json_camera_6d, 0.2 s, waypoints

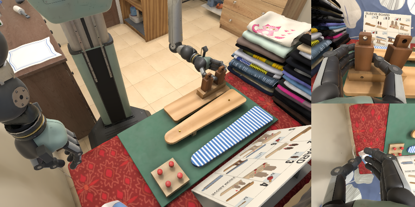R -224 139 472, 7 64 77, 83 -46 31, 6, tips 0 -13 145, 23 11 146, 0 11 146, -23 11 146. L 300 -133 907, 55 62 -57, -83 46 -31, 34, tips 0 27 144, 23 -24 147, 0 -24 147, -23 -24 147. Camera 730, -6 -64 -76
{"right": {"position": [-0.224, 0.139, 0.472], "rotation": [-0.547, -0.619, 0.563, 0.834, -0.457, 0.309], "gripper": 0.006, "thumb": [0.000, -0.013, 0.145], "index": [0.023, 0.011, 0.146], "middle": [0.000, 0.011, 0.146], "ring": [-0.023, 0.011, 0.146]}, "left": {"position": [0.300, -0.133, 0.907], "rotation": [-0.072, -0.640, -0.765, -0.833, 0.461, -0.306], "gripper": 0.034, "thumb": [0.000, 0.027, 0.144], "index": [0.023, -0.024, 0.147], "middle": [0.000, -0.024, 0.147], "ring": [-0.023, -0.024, 0.147]}}

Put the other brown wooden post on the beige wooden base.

{"right": {"position": [-0.224, 0.139, 0.472], "rotation": [-0.547, -0.619, 0.563, 0.834, -0.457, 0.309], "gripper": 0.006, "thumb": [0.000, -0.013, 0.145], "index": [0.023, 0.011, 0.146], "middle": [0.000, 0.011, 0.146], "ring": [-0.023, 0.011, 0.146]}, "left": {"position": [0.300, -0.133, 0.908], "rotation": [-0.072, -0.639, -0.766, -0.833, 0.461, -0.306], "gripper": 0.039, "thumb": [0.000, 0.030, 0.145], "index": [0.023, -0.027, 0.147], "middle": [0.000, -0.027, 0.147], "ring": [-0.023, -0.027, 0.147]}}
